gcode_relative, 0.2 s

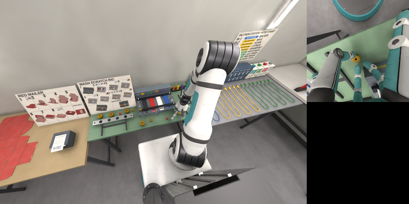R 402 -172 31, 0 1 -100, 97 23 1, 30, tips 0 -23 146, 113 -37 129, 13 19 146, -14 19 146, -113 -37 129. Base. Head -14 54. Camera 12 167 837, 56 -14 -81, -25 -97 0

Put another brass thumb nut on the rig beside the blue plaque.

G91 G1 X1.2 Y-4.3 Z-0.8 A0.2 B0.0 C2.8 S30.2
